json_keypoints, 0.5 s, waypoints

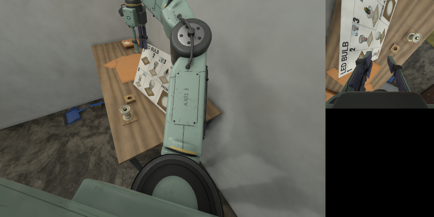R 770 261 312, 0 0 -100, -95 31 0, 41. Base. Camera 230 18 542, 61 14 -78, 23 -97 0
{"arm": {"points": [769.9, 261.5, 432.4, 798.7, 251.9, 312.4, 741.1, 270.8, 312.4]}, "base": [0.0, 0.0, 0.000]}

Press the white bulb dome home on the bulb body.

{"arm": {"points": [801.7, 134.6, 431.7, 842.4, 134.1, 311.6, 760.9, 126.5, 311.9]}}
